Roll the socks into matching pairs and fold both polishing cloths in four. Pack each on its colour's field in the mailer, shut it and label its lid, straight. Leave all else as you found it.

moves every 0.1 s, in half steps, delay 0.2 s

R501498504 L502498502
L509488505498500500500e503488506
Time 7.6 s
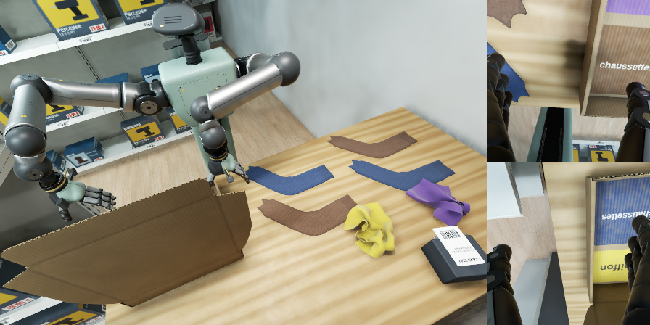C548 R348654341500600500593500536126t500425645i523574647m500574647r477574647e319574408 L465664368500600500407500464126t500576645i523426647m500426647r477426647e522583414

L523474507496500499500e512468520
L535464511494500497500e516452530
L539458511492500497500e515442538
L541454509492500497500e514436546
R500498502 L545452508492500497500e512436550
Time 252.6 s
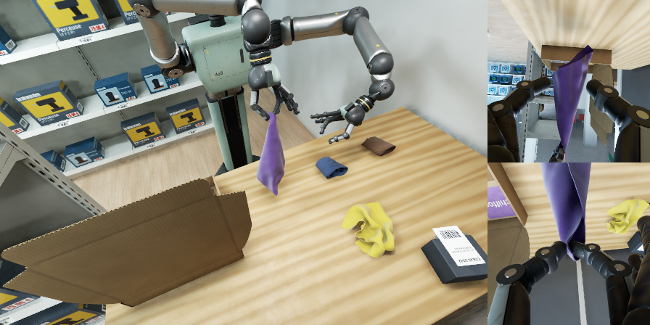C548 R508605386508594467597500525000t500490643i523578645m500506645r477577645e430529432 L564651407424557471536500407039t500529645i523397629m500472647r477399631e603587506

R498496502500526500500e532498518
R498496502500524500500e533494526
R498496502500522500500
R498496502500522500500
R496498499500522500500
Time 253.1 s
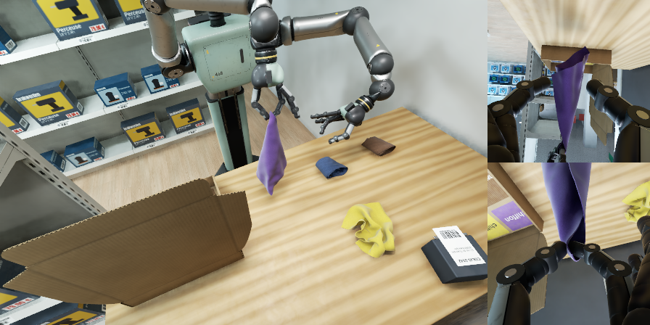C548 R508604386500594466600500501000t500490643i523578645m500506645r477577645e437529436 L564651407424557471536500407039t500529645i523397629m500472647r477399631e603587506

R498498500498520500500e528502516
R498498502498512500500
R497496504500504500500
hold
hold
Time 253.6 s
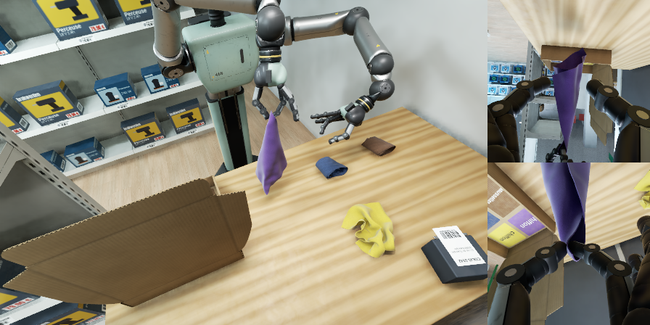C548 R508604385495594466599500485000t500490643i523578645m500506645r477577645e441529438 L564651407424557471536500407039t500529645i523397629m500472647r477399631e603587506

hold
hold
R496498501
hold
R494498501
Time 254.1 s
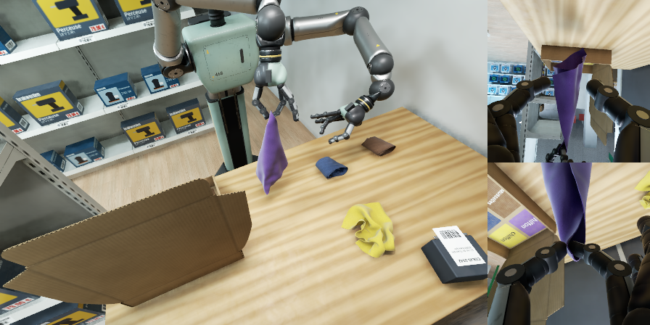C548 R508604385495594467599500485000t500490643i523578645m500506645r477577645e442529438 L564651407424557471536500407039t500529645i523397629m500472647r477399631e603587506

hold
hold
hold
hold
hold
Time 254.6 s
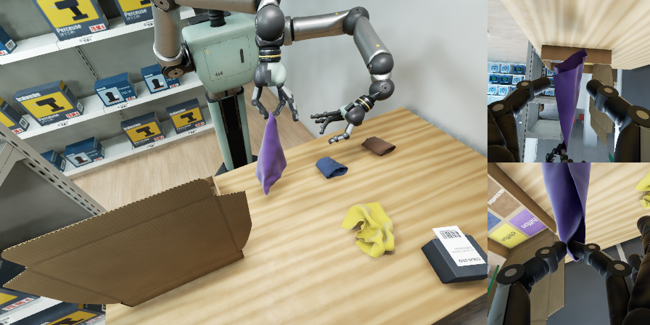C548 R508604385495594466599500485000t500490643i523578645m500506645r477577645e441529438 L564651407424557471536500407039t500529645i523398629m500472647r477399631e603587506

hold
hold
hold
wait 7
R494500499500506500500 L479500507498492502500
R490500497500512500500 L462502513496486503500
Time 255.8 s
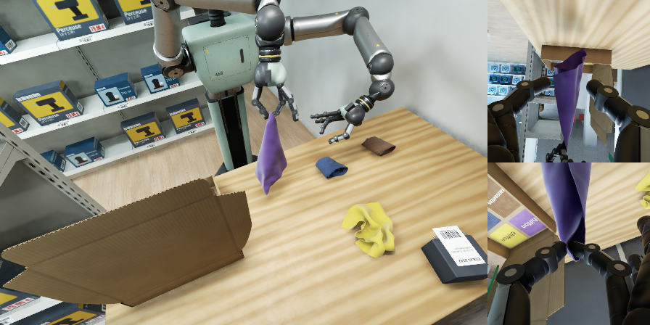C548 R508604385495594466599500485000t500490643i523578645m500506645r477577645e441529438 L564651407424557471536500407039t500529645i523397629m500472647r477399631e603587506

R488500496500514500500e514504504 L456504516494482503500
R489500494500514500500e513502508 L454504514493480505500
R487502492500516500500e515502508 L448504513493480505500
R485502492500518500500e515504506 L446504511493478505500
R485500490498518500500e514508502 L444504511493476507500
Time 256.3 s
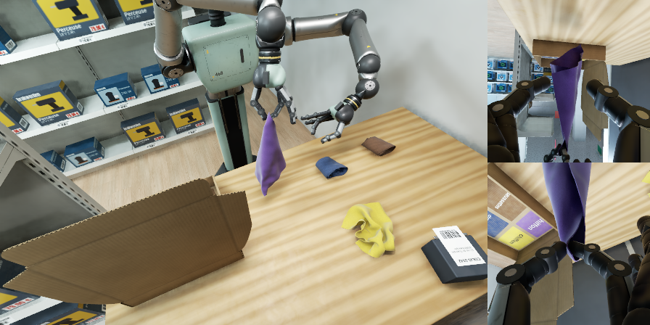C548 R506604384491594467597501475000t500490643i523578645m500506645r477577645e443529439 L555652409426554459548498412039t500529645i523398629m500472647r477399631e606592517

R485502492498518500500e514510498 L444504509493476507500
R485502492500518500500e516512498 L442506509491474507500
R487502492500518500500e518512498 L443506507491474507500
R485502492500520500500e520510505 L441508504491472507500
R485502492500520500500e519506509 L445508501491472507500
